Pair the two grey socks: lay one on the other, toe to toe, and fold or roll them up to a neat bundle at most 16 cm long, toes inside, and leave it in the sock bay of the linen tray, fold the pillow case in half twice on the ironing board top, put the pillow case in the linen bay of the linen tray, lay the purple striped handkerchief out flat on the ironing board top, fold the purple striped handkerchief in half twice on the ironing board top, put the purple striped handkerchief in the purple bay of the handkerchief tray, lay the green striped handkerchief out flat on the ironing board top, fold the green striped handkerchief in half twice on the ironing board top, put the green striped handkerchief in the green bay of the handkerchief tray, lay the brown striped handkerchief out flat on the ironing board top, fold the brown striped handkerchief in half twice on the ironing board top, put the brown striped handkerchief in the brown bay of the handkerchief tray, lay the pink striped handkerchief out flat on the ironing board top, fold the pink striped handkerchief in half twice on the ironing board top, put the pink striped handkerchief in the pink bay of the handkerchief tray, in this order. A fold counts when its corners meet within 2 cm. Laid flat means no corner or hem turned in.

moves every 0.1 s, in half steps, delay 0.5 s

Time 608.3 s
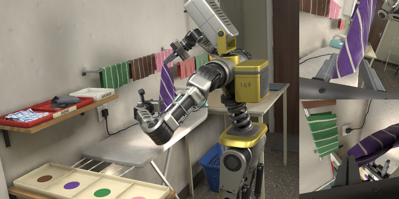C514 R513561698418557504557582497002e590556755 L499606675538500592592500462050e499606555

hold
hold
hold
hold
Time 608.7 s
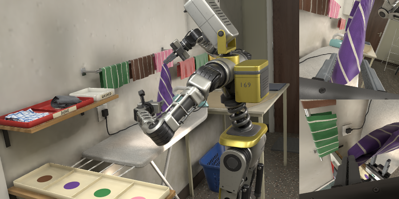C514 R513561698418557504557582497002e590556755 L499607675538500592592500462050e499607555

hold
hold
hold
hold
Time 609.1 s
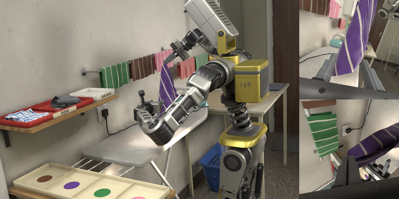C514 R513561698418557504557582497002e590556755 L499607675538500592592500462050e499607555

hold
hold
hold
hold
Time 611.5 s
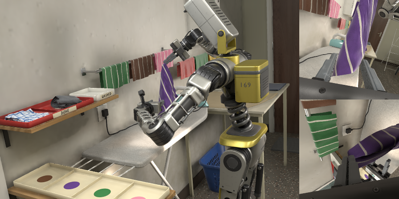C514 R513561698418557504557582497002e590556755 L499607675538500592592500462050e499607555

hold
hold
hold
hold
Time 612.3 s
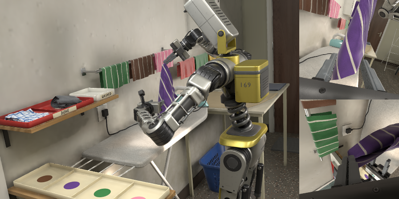C514 R513561698418557504557582497002e590556755 L499607675538500592592500462050e499607555

hold
hold
hold
hold
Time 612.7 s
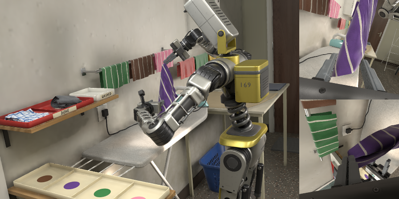C514 R513561698418557504557582497002e590556755 L499607675538500592592500462050e499607555

R496502505496506500500
R493502508488512500500
R490502510483518498500
R489500513478524499500
R490500515477526500500
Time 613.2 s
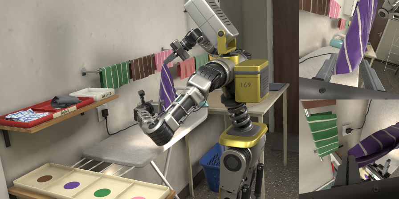C514 R513561698418557504557582497002e590556755 L499607675538500592592500462050e499607555

R488500516477526500500
R487500514476526498500
R487502514476526498500
R487502514477524500500
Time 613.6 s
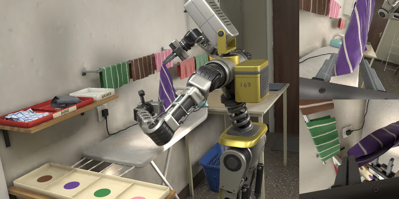C514 R511562700419559507557580483002e588556754 L499607675538500592592500462050e499607555

R489500513476524498500e494496497
R489500513476526498500
R489502513477526500500
R489502513477526500500
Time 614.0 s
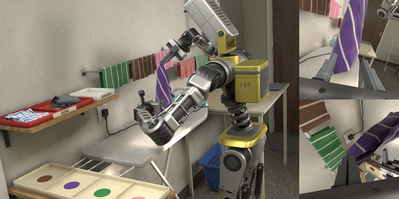C514 R508562703422561512552574458002e585557753 L499607675538500592592500462050e499607555

R489500513476526498500
R490500510476526498500
R493502511476526498500
R492502509477524500500
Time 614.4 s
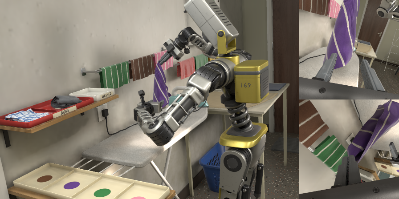C514 R506562706425565515542564435002e583556753 L499607675538500592592500462050e499607555

R490502510477524500500
R489502513476526498500
R488500511476526498500
R492500509478526499500
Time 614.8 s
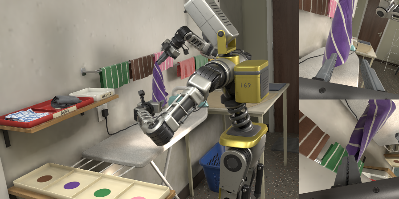C514 R504562709429569517528549418002e580557751 L499607675538500592592500462050e499607555

R493502508478526499500
R492502509476526498500
R492502509476526498500
R492502509477524500500
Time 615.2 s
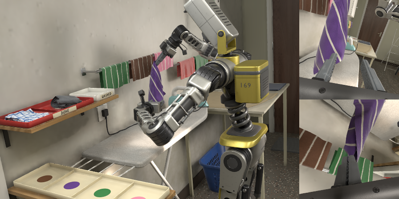C514 R501563711434573517511533406002e578557750 L499607675538500592592500462050e499607555

R491502508477524500500
R492502507476526498500
R492500507477524500500
R494500506481520499500
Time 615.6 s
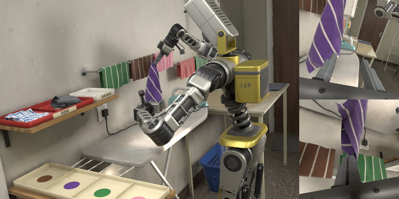C514 R499563713439577517492515401002e576558749 L499607675538500592592500462050e499607555

R495500503488514500500
R498500501496506500500
hold
hold
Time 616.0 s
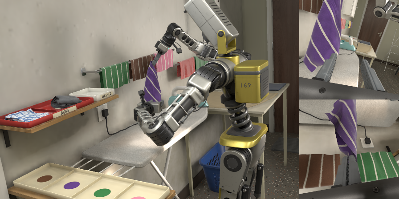C514 R498563715442581514473497404002e574559748 L499607675538500592592500462050e499607555

hold
hold
hold
hold
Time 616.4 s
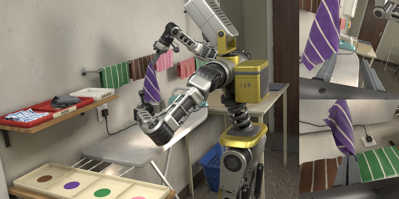C514 R497564716444582513465490407002e573559748 L499607675538500592592500462050e499607555

hold
hold
hold
hold
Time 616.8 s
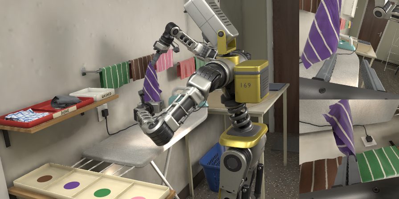C514 R497563716444582513466491407002e573559748 L499607675538500592592500462050e499607555

hold
hold
hold
hold
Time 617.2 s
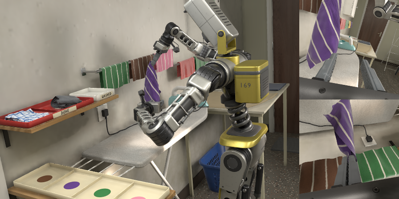C514 R497563716444582513466491407002e573559748 L499607675538500592592500462050e499607555

hold
hold
hold
hold
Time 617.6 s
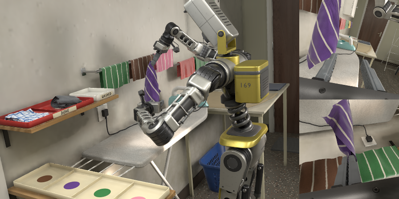C514 R497563716444582513466491407002e573559748 L499607675538500592592500462050e499607555

hold
hold
hold
hold
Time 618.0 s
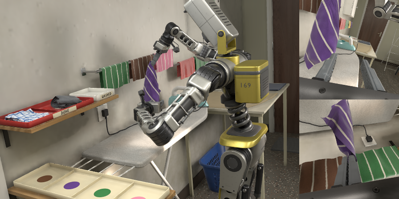C514 R497563716444582513466491407002e573559748 L499607675538500592592500462050e499607555

hold
hold
hold
hold
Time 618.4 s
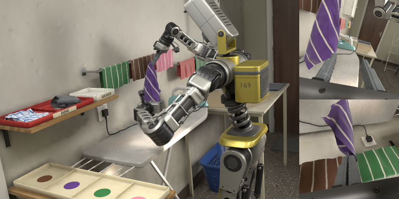C514 R497563716444582513466491407002e573559748 L499607675538500592592500462050e499607555

hold
hold
hold
hold
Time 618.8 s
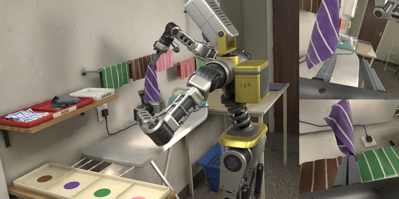C514 R497563716444582513466491407002e573559748 L499607675538500592592500462050e499607555

hold
hold
hold
hold
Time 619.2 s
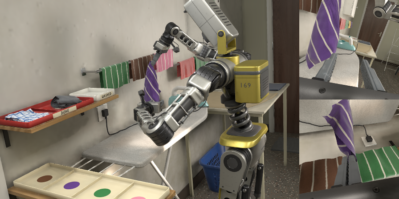C514 R497563716444582513466491407002e573559748 L499607675538500592592500462050e499607555

hold
hold
hold
hold
hold
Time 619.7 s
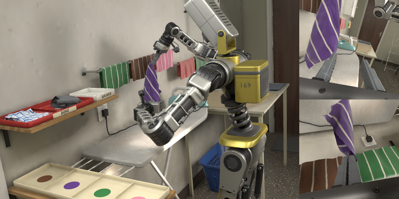C514 R497563716444582513466491407002e573559748 L499607675538500592592500462050e499607555

hold
R498500501505494497500
R501500502511488496500
R504502502518482494500
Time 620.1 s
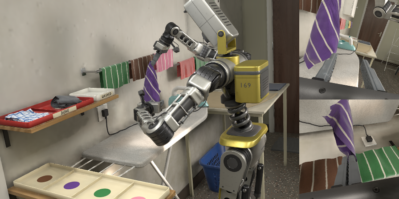C514 R497563716444582513466491407002e573559748 L499607675538500592592500462050e499607555

R504502502524476493500
R502502503526474492500e503484501
R502502503526476492500
R502502503526476492500
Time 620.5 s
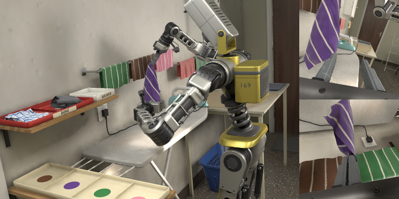C514 R497563716444582513470495405002e573558748 L499607675538500592592500462050e499607555

R501502502525474491500
R501502502525474491500
R502500503524474493500
R504500502524474493500
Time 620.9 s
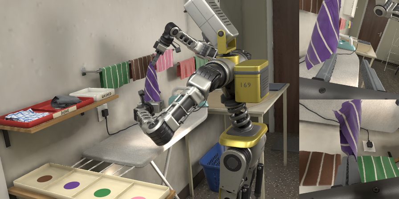C514 R497564717446582519488515402002e574556748 L499607675538500592592500462050e499606555

R504502502526474492500
R502502503526474492500
R500502504526474492500
R500502504526476492500
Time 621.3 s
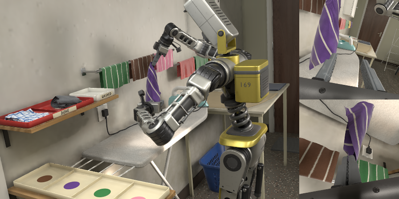C514 R498564717447581523509533406002e574554747 L499607675538500592592500462050e499606555

R502500503526476492500
R504500502526474492500
R503502505524474493500
R503502505524474493500
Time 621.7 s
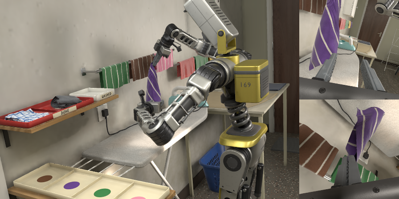C514 R498565718446580528530549418002e574553748 L499607675538500592592500462050e499606555

R502502503526474492500
R502502503526474492500
R501500506526474492500
R503500505526474492500
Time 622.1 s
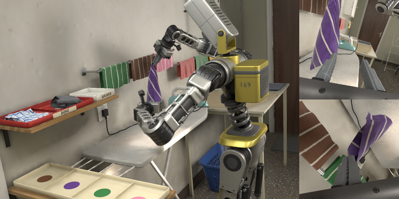C514 R499565719445577533547561436002e576552748 L499607675538500592592500462050e499606555

R504500502525476491500
R504498502524476489500
R502500503523476487500
R503500505524478486500
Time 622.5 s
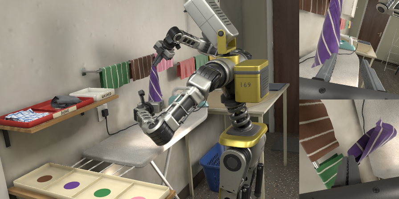C514 R499565720442573536561568460002e577551749 L499607675538500592592500462050e499606555

R505500504524478486500e505484497
R504500502523478484500
R505500504523478484500
R505500504523478484500
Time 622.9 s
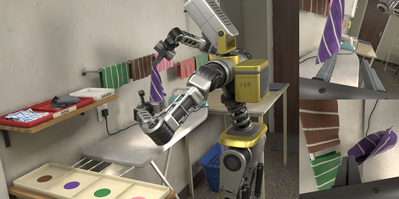C514 R500565721441571539572567486002e579550749 L499607675538500592592500462050e499606555

R505500504525478483500
R505500504525478483500
R506500506525478483500
R506500506523478484500
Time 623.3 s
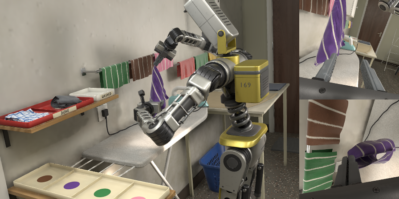C514 R501565722443570542580559510002e580547749 L499607675538500592592500462050e499607555

R505500504523476484500
R504500502523476484500
R504498502523478484500
R504500502525478483500
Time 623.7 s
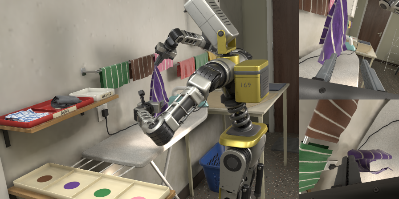C514 R502565723444569546583544534002e581545749 L499607675538500592592500462050e499607555

R504500502525478483500
R503500501524478486500
R502500499523478484500
R500500500522478483500
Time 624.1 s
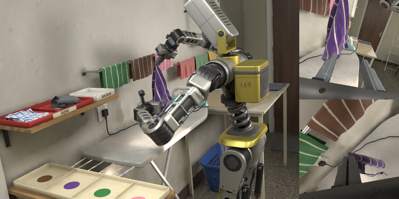C514 R503565724444568548579526555002e582543749 L499607675538500592592500462050e499607555

R500498500522476483500
R500500500522476483500
R500502500520476482500
R498500501520476482500e505486497
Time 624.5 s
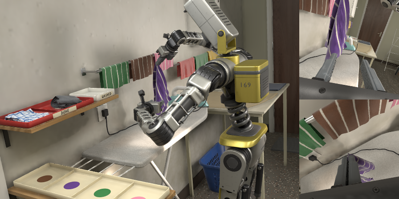C514 R504565724444565551570505571002e582542748 L499607675538500592592500462050e499607555

R498500501521476481500
R500500500521476481500
R501500497520478482500
R500500500520478482500
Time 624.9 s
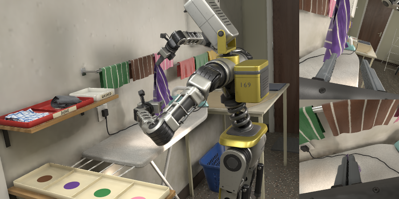C514 R504565724443564551555483582002e583540748 L499607675538500592592500462050e499607555

R500500500521476481500
R501500502521476481500
R500500500520476482500
R498500501515482487500
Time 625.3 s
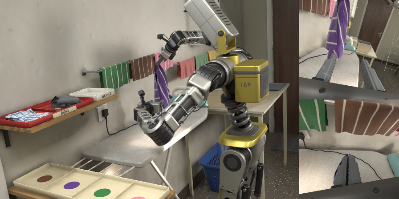C514 R503565724443564552536463586002e584538747 L499607675538500592592500462050e499606555

R500498500510490490500
R500498500504494495500
hold
hold
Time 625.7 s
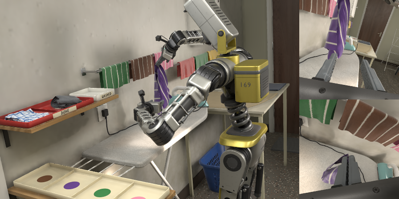C514 R503565724443564551514446583002e584537747 L499607675538500592592500462050e499606555

hold
hold
hold
hold
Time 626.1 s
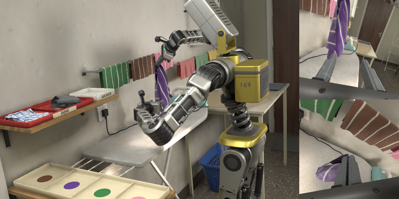C514 R503565724443565551507442581002e585536747 L499607675538500592592500462050e499606555

hold
hold
hold
hold
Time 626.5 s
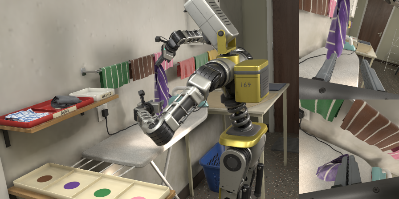C514 R503565724443565551507442581002e585536747 L499607675538500592592500462050e499606555

hold
hold
hold
hold
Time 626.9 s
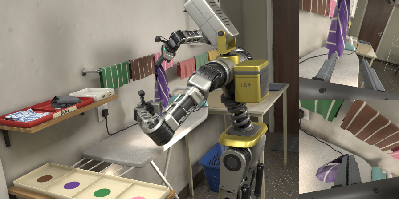C514 R503565724443565551507442581002e585536747 L499607675538500592592500462050e499606555

hold
hold
hold
hold
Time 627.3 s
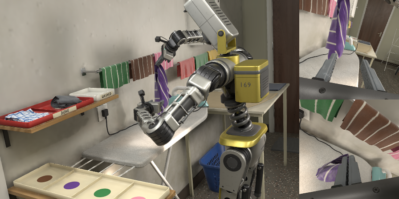C514 R503565724443565551507442581002e585536747 L499607675538500592592500462050e499606555

hold
hold
hold
hold
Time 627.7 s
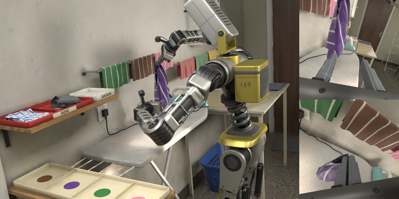C514 R503565724443565551507442581002e585536747 L499607675538500592592500462050e499606555

hold
hold
hold
hold
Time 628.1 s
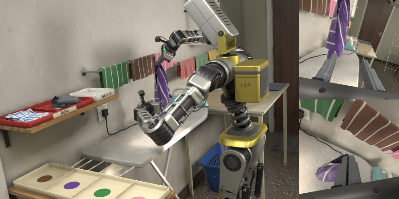C514 R503565724443565551507442581002e585536747 L499607675538500592592500462050e499606555

hold
hold
hold
hold
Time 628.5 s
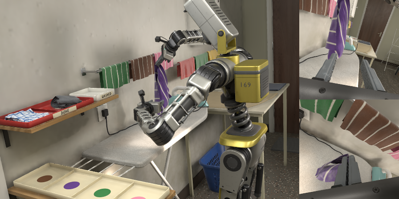C514 R503565724443565551507442581002e585536747 L499607675538500592592500462050e499606555

hold
R500500500498506504500
R501500502492514509500
R502500503488518516500
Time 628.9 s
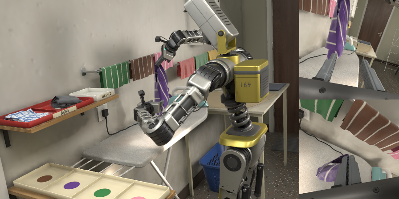C514 R503565724443565551507442581002e585536747 L499607675538500592592500462050e499606555

R502500503486522520500
R504500502481526520500
R504500502481526520500
R502500503484526521500
R503502505484526521500
